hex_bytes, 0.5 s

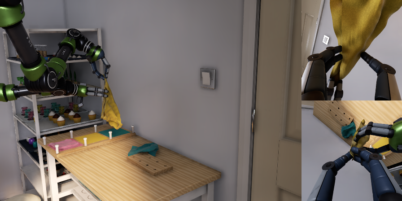R -235 190 1484, 35 93 6, -92 34 19, 0, tips 0 -3 145, 12 7 148, -12 11 146. L -240 286 1497, 98 18 7, -12 30 95, 43, tips 0 31 145, 12 -30 147, -12 -30 146. Base. Camera 1383, -1 21 98, 100 3 0

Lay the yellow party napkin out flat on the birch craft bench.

800800800800800800FFF8008008008008008008008008008D37F97E56DC816812A81800800800800800800800800800800800800
